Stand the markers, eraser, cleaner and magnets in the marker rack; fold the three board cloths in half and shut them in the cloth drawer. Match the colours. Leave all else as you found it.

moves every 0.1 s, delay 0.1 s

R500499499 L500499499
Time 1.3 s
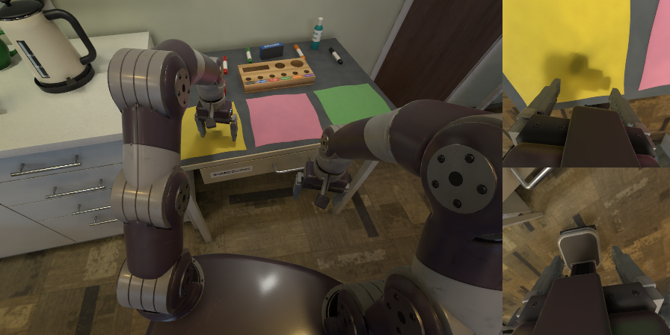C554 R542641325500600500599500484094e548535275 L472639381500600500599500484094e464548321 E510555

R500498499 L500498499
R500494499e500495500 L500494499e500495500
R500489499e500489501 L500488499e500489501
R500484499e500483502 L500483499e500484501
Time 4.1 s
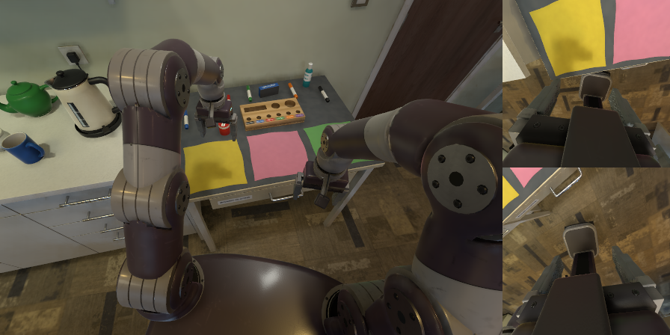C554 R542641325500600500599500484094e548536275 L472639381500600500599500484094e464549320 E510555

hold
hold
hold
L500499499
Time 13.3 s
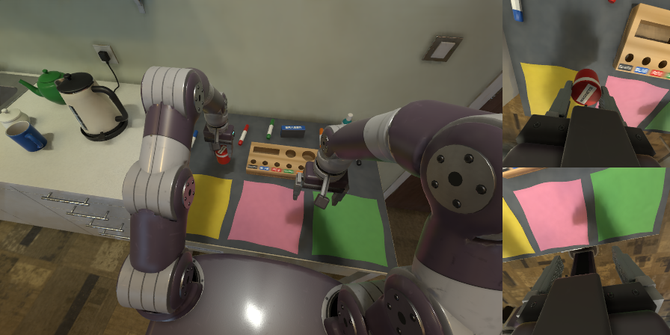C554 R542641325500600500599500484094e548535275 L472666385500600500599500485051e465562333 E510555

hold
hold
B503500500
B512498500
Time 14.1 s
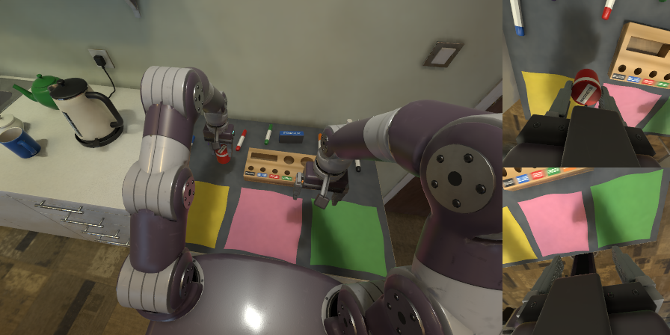C554 R542641325500600500599500484094e548535274 L472665385500600501599500485051e465562332 E510555

B558492500
B559492499
B557492499
B552493500
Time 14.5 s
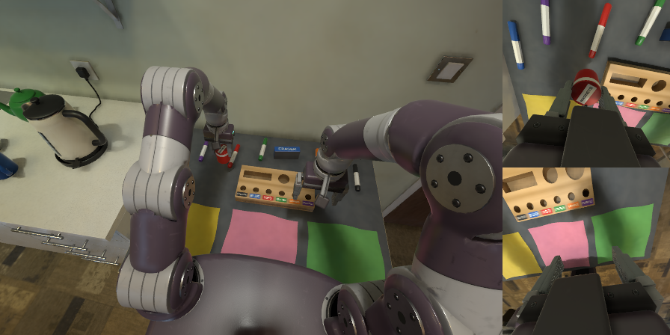C554 R542641325500600500599500484094e547535272 L472666384500600500599500485051e464562329 E510555

B544494500
B533495500
B521497500
hold
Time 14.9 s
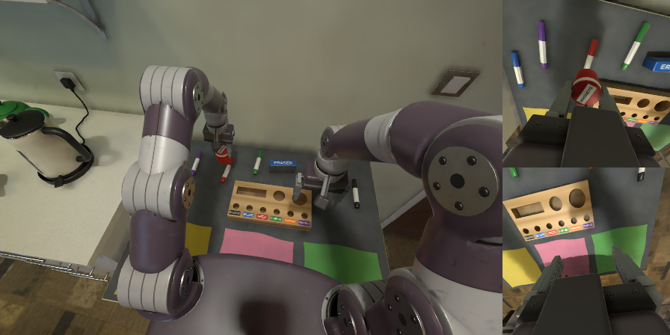C555 R542641324500600500599500484094e548535271 L472666383500600500599500485051e465561329 E510555

hold
hold
hold
hold
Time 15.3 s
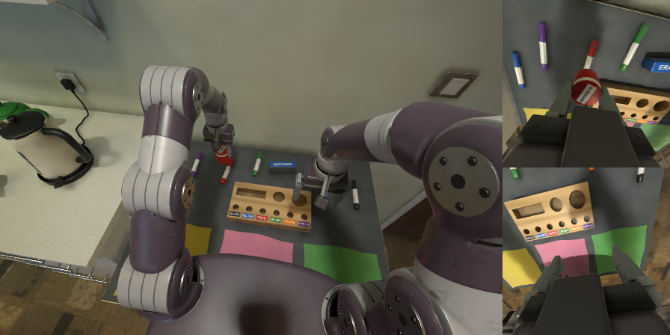C554 R542641325500600500599500484094e549535275 L472665385500600501599500485051e466561333 E510555

hold
hold
hold
hold
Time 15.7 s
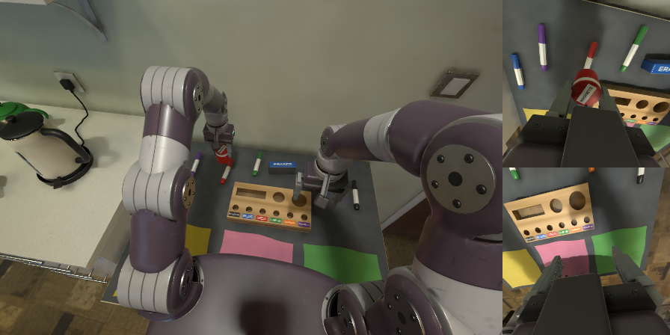C554 R542641325500600500599500484094e548535275 L472666384500600500599500485051e465562332 E510555

hold
R504501504 L506499497
R509503509501500500496 L512499493
R517506517502500500500 L522501487
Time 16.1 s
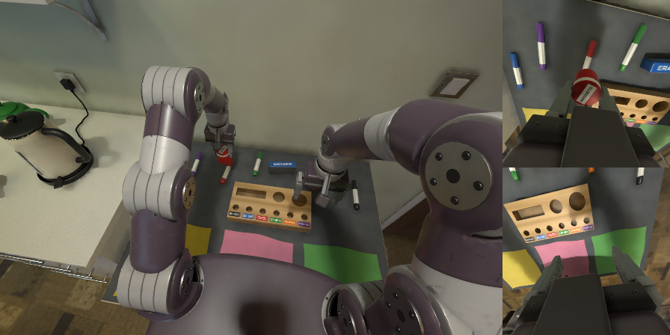C554 R544641326500600500599500484094e549535276 L474666384500600500599500485051e466562333 E510555

R524508524503500499492 L531503482
R528509529504500499500 L537502480
R529510532505500499496 L539501478
R528511532505500499500 L540500478
